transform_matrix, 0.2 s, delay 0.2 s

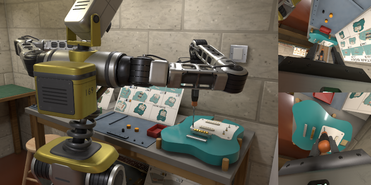R 389 -356 225, 0 0 -100, 94 34 0, 29. L 359 59 264, 0 -71 -70, 100 0 0, 46. Base. Camera -687 -487 503, 90 34 -26, 36 -93 1
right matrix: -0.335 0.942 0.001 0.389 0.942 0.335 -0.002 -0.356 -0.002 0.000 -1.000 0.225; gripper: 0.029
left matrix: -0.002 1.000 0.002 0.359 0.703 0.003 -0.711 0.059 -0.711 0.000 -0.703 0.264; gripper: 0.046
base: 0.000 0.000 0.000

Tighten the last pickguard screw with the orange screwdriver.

right matrix: -0.918 0.396 0.002 0.387 0.396 0.918 -0.001 -0.357 -0.002 0.000 -1.000 0.226; gripper: 0.000
left matrix: -0.002 1.000 0.002 0.359 0.703 0.003 -0.711 0.059 -0.711 0.000 -0.703 0.265
